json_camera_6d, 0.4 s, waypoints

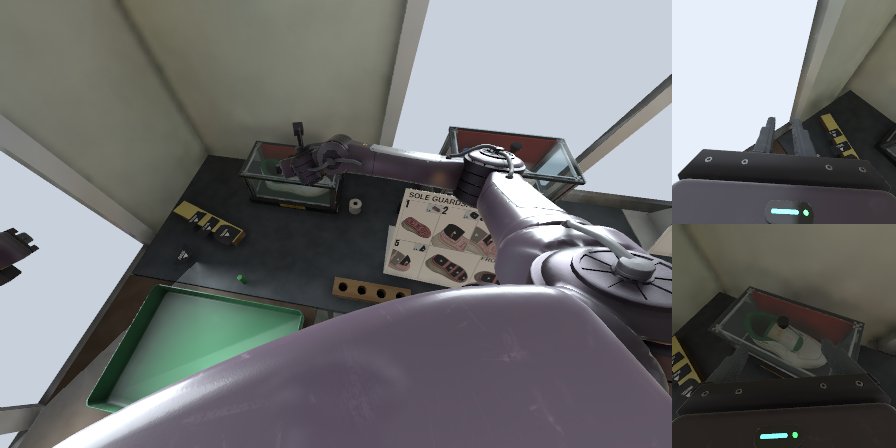R -118 -188 731, -27 -28 92, 93 -30 19, 106. L -608 38 447, -53 -23 82, 76 -55 34, 24. Base. Camera 1626, 0 -52 -85
{"right": {"position": [-0.118, -0.188, 0.731], "rotation": [-0.229, -0.911, -0.343, 0.934, -0.304, 0.186], "gripper": 0.106}, "left": {"position": [-0.608, 0.038, 0.447], "rotation": [-0.373, -0.802, -0.466, 0.760, -0.552, 0.343], "gripper": 0.024}, "base": [0.000, 0.000, 0.000]}

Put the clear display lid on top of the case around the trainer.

{"right": {"position": [-0.104, -0.165, 0.706], "rotation": [-0.229, -0.912, -0.341, 0.935, -0.303, 0.184], "gripper": 0.108}, "left": {"position": [-0.608, 0.038, 0.447], "rotation": [-0.372, -0.803, -0.466, 0.760, -0.552, 0.345], "gripper": 0.024}, "base": [0.000, 0.000, 0.000]}
